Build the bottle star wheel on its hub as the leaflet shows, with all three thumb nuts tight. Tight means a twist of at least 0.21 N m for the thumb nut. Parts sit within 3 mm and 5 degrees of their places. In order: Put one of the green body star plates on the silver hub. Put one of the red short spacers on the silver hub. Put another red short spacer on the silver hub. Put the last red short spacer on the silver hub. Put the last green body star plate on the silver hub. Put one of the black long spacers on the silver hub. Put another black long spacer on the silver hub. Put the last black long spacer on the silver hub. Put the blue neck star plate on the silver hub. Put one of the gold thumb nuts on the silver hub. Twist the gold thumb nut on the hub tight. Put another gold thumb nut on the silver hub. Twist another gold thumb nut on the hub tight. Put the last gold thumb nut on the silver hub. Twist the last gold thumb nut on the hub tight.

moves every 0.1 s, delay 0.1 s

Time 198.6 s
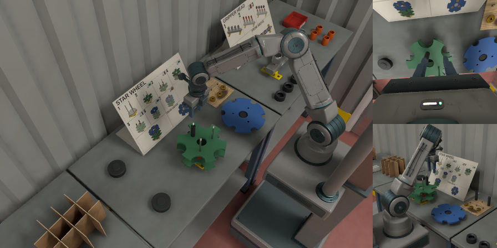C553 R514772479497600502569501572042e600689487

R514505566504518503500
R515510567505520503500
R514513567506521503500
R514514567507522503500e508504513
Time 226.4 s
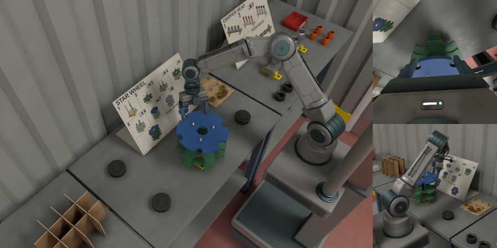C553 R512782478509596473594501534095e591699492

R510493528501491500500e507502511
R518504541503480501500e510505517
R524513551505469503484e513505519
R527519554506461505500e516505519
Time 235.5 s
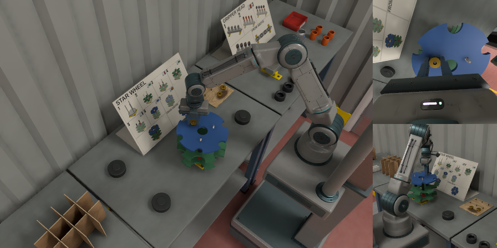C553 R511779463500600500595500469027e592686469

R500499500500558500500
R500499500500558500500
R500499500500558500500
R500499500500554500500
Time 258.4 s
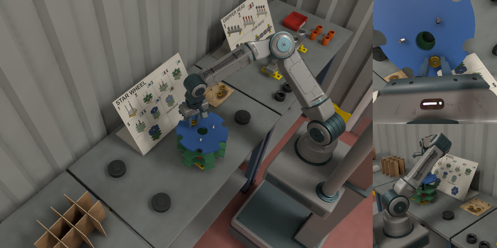C553 R511780463500600499405500470027e590701495

R501499500500557500500
R501499500500557500500
R501499500500558500500e501487483
R500499500500558500500
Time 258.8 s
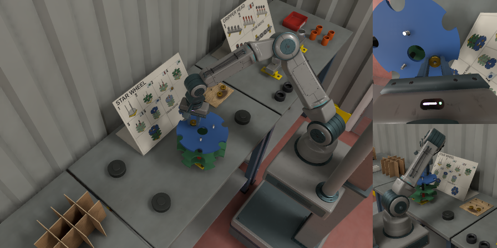C553 R511780463499600499413500549027e592695488

R500499500500557500500
R500499501500557499500
R500499501500557499500
R500499501500558500500
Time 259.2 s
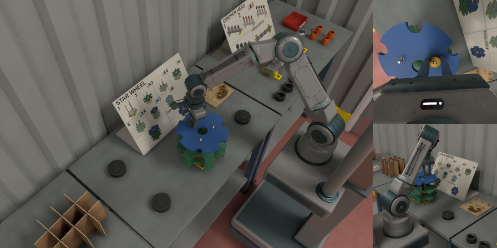C553 R511780463500600500477500597027e592690480

R500499501500558500500e500493484
R500499501500557500500
R500499501500557500500
R500499501500557500500
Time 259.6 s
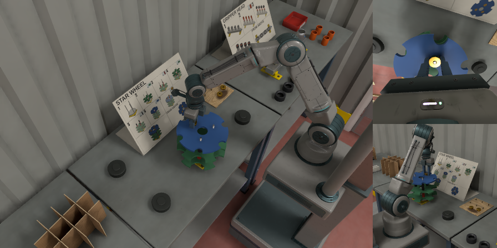C553 R511780463500600500555500583027e592688473

R500499501500557500500
R500499501500558500500e499496487
R500499502500558500500
R500499502500557500500
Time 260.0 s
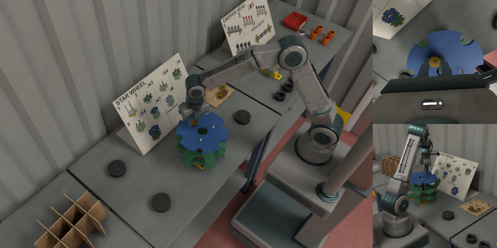C553 R511780463500600499599500516027e591686467

R500498502501557500500
R500498502501558499500
R501498502500555500500
R501498502500536500500
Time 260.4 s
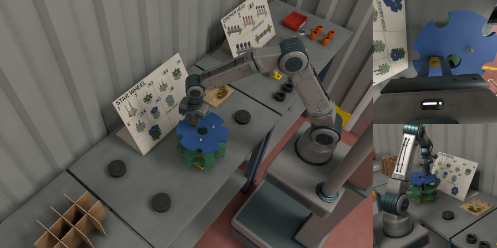C553 R511780463500600500581500441028e591685460

hold
hold
hold
R500498501500501500511
hold
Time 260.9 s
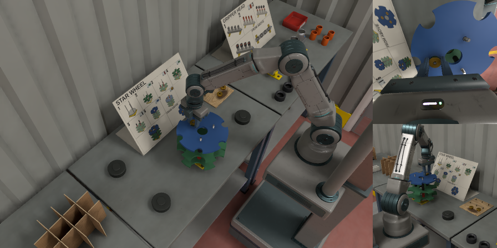C553 R511780463500600500573500431029e591684460

R500499500
hold
R500494500
R501482501
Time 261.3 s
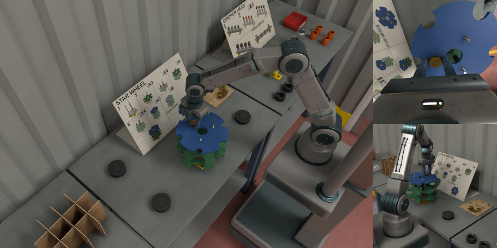C553 R511780463500600500572500431040e591684460

R505477508500497500500
R510482519500491500500e513494510
R516493535500481500500
R522503547500471500500
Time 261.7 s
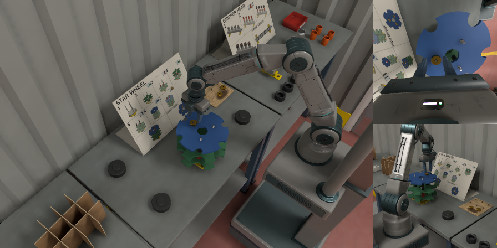C553 R513772468500600500578500437040e596682463

R525511552500464500503
R524515551500460500500
R523518549500458500500
R522519547500456500500
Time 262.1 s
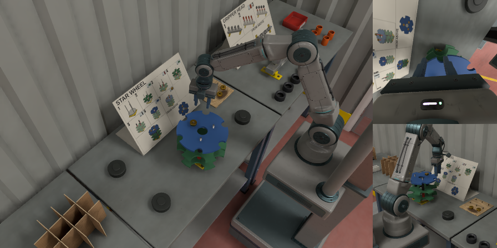C553 R523777489500600500599500485043e602682473

R522520545500455500500
R521521545501454500500
R521523545501454500503e510511534
R522524546500453499500
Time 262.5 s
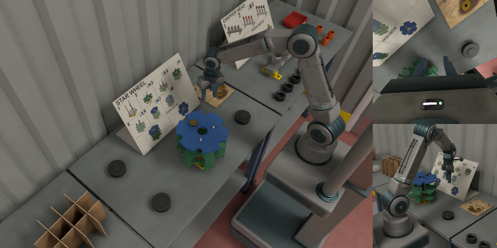C553 R531785509499600500588501547043e605685485

R523526548500453500500
R524528549500454500500
R524531549500457500500
R523534550500461500500
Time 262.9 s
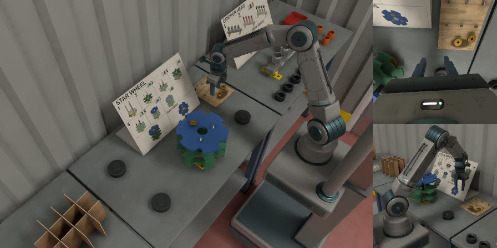C553 R541796529500600499540501592046e610693501

R520533543501470500500
R515528530501482500500
R508519516501491500500
R503509507
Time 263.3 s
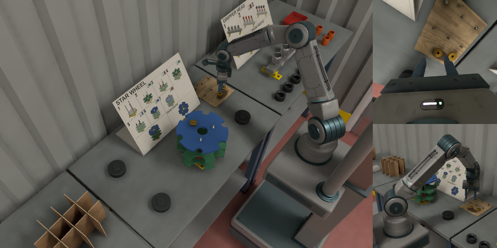C553 R548809545500600500504500600046e613701512

hold
hold
hold
R500500500
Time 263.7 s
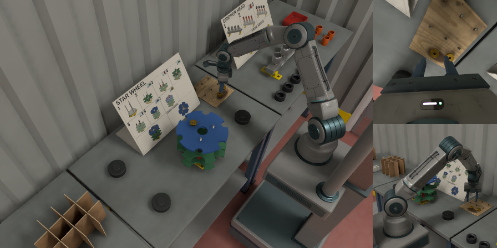C553 R548810546500600500503500600046e613702512

R500502500
R500511500
R499521499e498512509
R499525499499500500500e497514510
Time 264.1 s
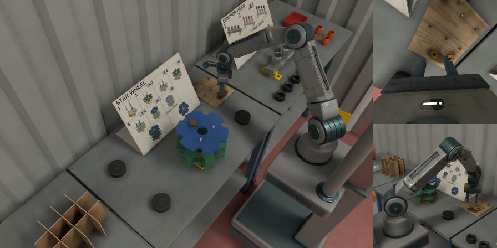C553 R548815546500600500503500600046e612704514

R500522500
R500519500
R500517500
R500511500
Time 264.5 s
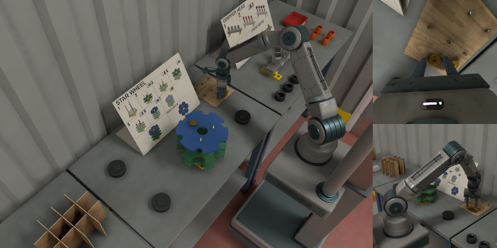C553 R548823545500600499503501600046e610709516

hold
hold
hold
R500500500500500501460
R500500500500500501460
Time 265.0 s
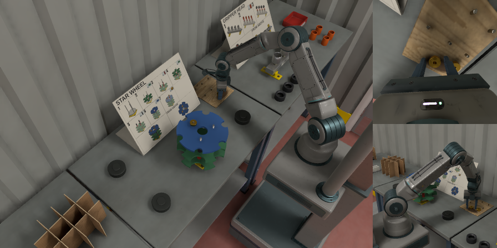C553 R548824546500600499503501600046e609709517

R501500500500500500466
hold
hold
hold
R500487500
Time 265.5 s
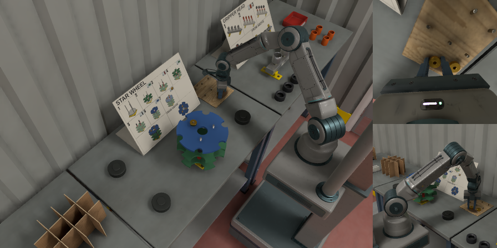C553 R548824546499600499503501600029e610709517

R500473499500499500500
R498462493500494500500
R497459483500486500500
R494458470500473500500
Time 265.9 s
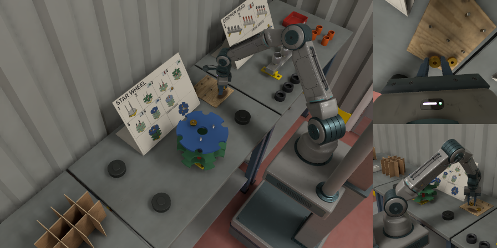C553 R548813544499600500497500600029e613701512

R492459459500462500500
R491463454500455500500e513481486
R490468454500452499500
R491472456499451499500
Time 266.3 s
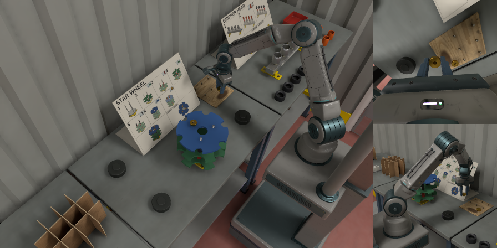C553 R545797527499600500445500584029e618693505

R491475457499450500500
R492477458499451500500
R492478459500451500500
R491479459500451500500e503500500
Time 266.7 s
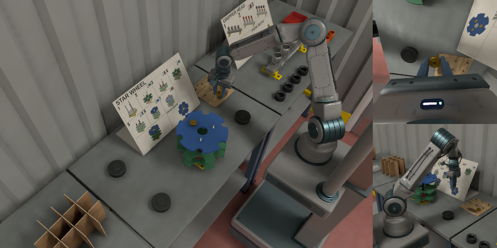C553 R542786509500600500404500527029e621690502

R491480457500451500500
R492480456499451500500
R491480453499451500500
R490481450500451500500
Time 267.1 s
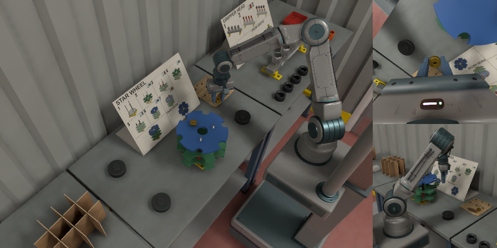C553 R538779494500600500406500466029e620690502

R489483447500452500500
R489486445499456500500e477509501
R489491447499464500500e474510499
R492500459500477500500
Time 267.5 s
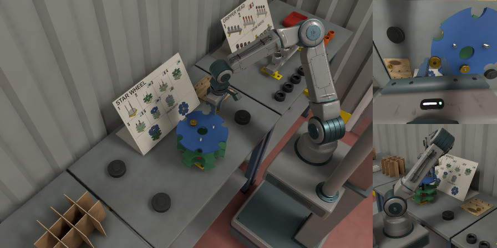C553 R534771469500600500454500411029e611693502

R495507474500489500500
R498507489
R500503497
R500500500500500500500
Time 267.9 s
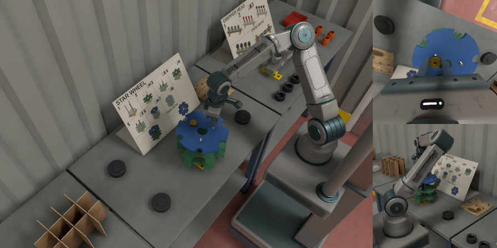C553 R532773459500600500468500405029e607694501

hold
R500500500
R501502500
R501504500
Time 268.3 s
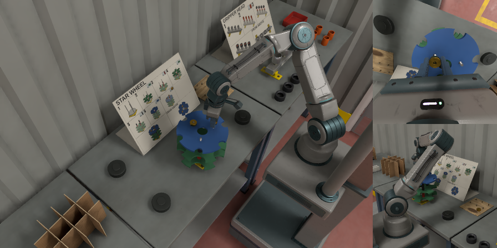C553 R532773459501600500469500405029e606694501

R500505500
R500505500
R500506500
R501507500
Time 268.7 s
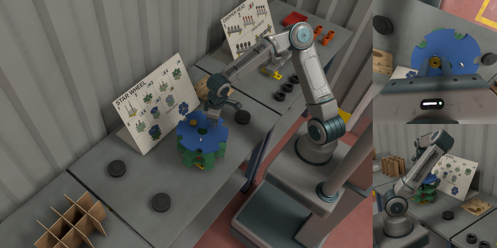C553 R532775459500600500469500405029e606695501

R500508500
R500508500500504500500
R500505500500523500500
R500502500500545500500
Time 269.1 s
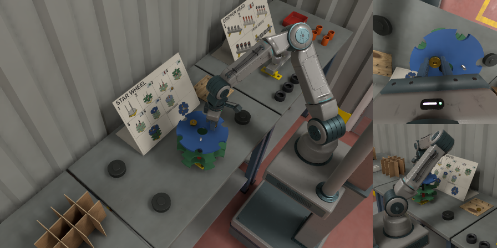C553 R532779459501600500464500407029e605694500

R500500500500556500500
R500500500500558500500e505481476
R500500500500558500500
R500500501500558500500
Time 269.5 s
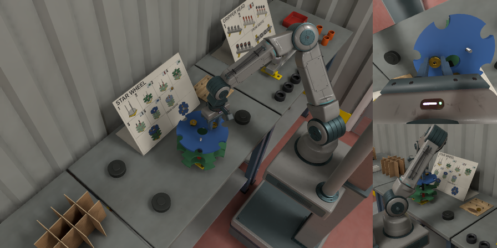C553 R532779459500600499408500460029e607687490

R500500501501558500500
R500500501501558500500
R500500501500558500500
R501500501500558500500e501492480
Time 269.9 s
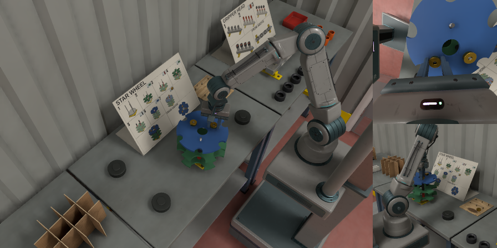C553 R532779459499600499409500541029e608681479

R501500501500558500500
R501500501500558500500
R501500501500558499500
R501500500500558499500
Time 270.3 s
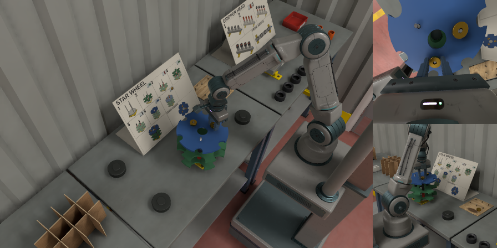C553 R532779459499600499469500595029e609678471

R501500500500558499500
R501499500500558500500
R501499500500558500500
R501499500500558500500
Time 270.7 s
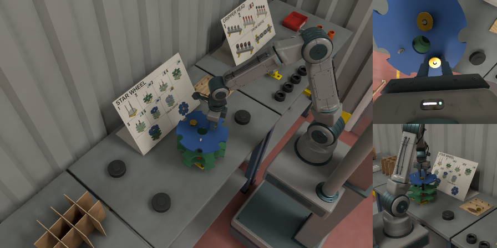C553 R532779459499600500549500587029e609676464

R501499500500558500500
R501499500500558500500e499499493
R501499500500558500500
R501499500499558500500
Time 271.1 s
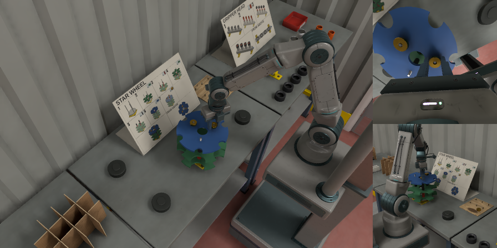C553 R532779459500600501598500522029e608676460

R501499500500558500500
R500499500500558500500
R500499500500558500500
R500499500500558500500
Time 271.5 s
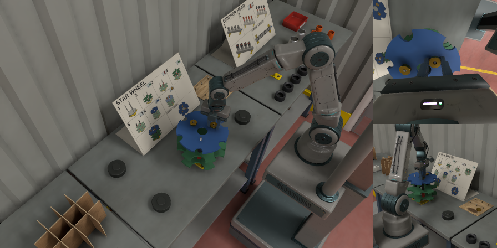C553 R532779459500600500582500442029e608675457

R500499500500559500500
R500499500500555500500
R500499500500535500500
hold
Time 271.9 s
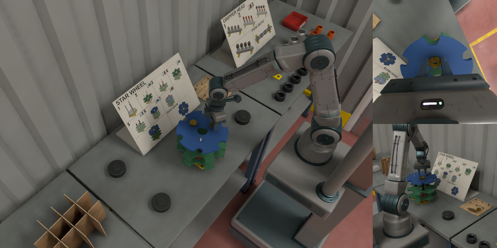C553 R532779459501600500517500401029e607675454

R500499500500502500500
hold
hold
R500499500500477500510
R500499500500454500507
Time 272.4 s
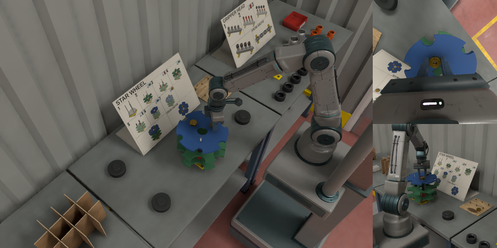C553 R532779459501600500514500401034e607675454

R500499501500443500500
R500500501500442500500e501501512
R500500500500441500500
R500501500500441500500
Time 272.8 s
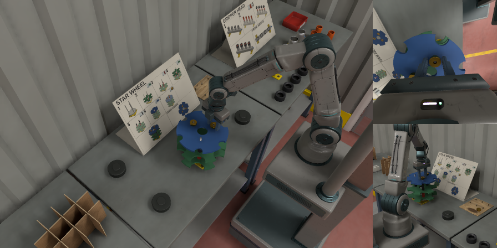C553 R532779459500600501582500442036e608675458

R500500499500442500500
R500500500500442500500
R500500501500442500500
R500500500500442500500
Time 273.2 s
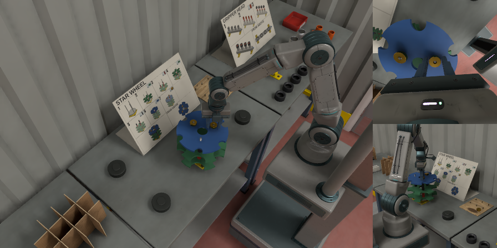C553 R532779459499600501597501522036e608676461

R501500500500442499500
R501500500500442499500e501503514
R500500500500442500500
R500500501500442500500
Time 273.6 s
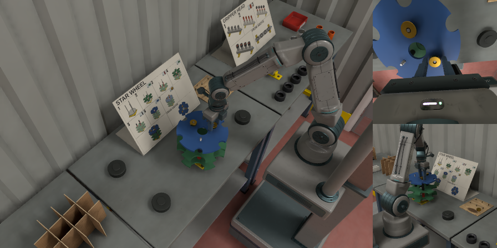C553 R532779459500600500549500587036e609677466

R500500500500442500500
R500500500500442500500
R500500500500442500500e500505519
R501500500500441500500
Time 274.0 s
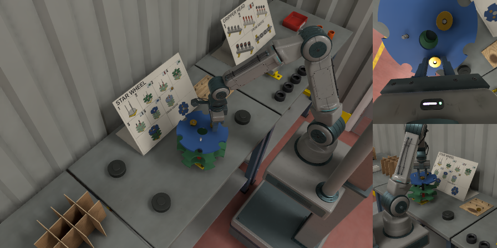C553 R532779459499600500468500595036e609678472

R500500500500441500500
R500500500500442500500
R500500500500442500500
R500500500500442500500e498513526
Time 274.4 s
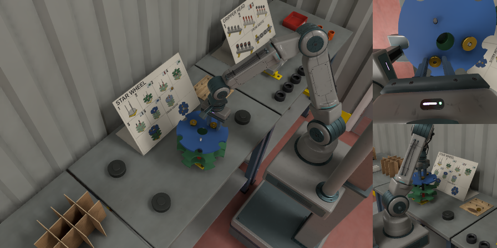C553 R532779459500600499408500540036e608681481

R500500500500442500500
R500500500500442500500
R500500500500442500500
R500500500500446500500
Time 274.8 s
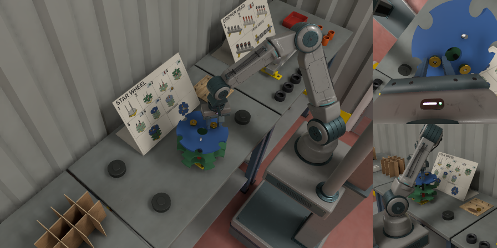C553 R532779459500600499409500458036e607688492

R500500500500465500500
hold
R500500499500498500500
hold
